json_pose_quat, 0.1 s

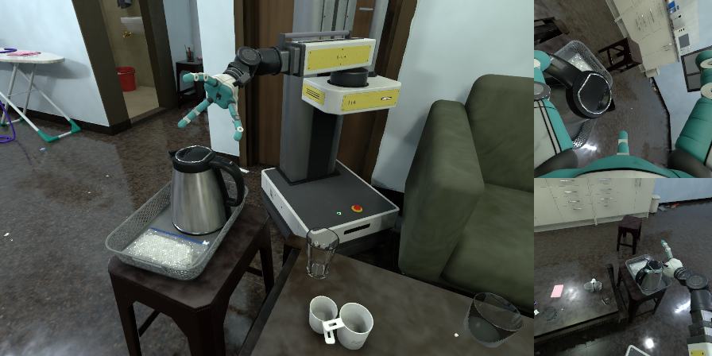R 314 -629 387, 63 -69 -36, -51 -72 47, 142, tips 0 -100 134, 87 50 135, -87 50 135. Camera 979 -726 625, -78 33 -53, 37 93 2
{"arm": {"position": [0.314, -0.629, 0.387], "rotation": [0.356, 0.815, -0.123, 0.440], "gripper": 0.142, "thumb": [0.000, -0.100, 0.134], "index": [0.087, 0.050, 0.135], "middle": [-0.087, 0.050, 0.135]}}

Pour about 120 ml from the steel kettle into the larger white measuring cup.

{"arm": {"position": [0.314, -0.629, 0.362], "rotation": [0.361, 0.810, -0.123, 0.446], "index": [0.087, 0.051, 0.134], "middle": [-0.087, 0.051, 0.134]}}
